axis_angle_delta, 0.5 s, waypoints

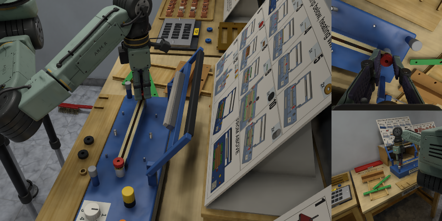R 601 -101 117, 0 1 -100, -36 93 1, 22. Base. Camera 793 -821 660, -13 76 -64, 99 14 -4

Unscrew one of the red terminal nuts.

position: 0.0 0.0 0.0; gripper: 3.6
base: 0.0 0.0 0.0
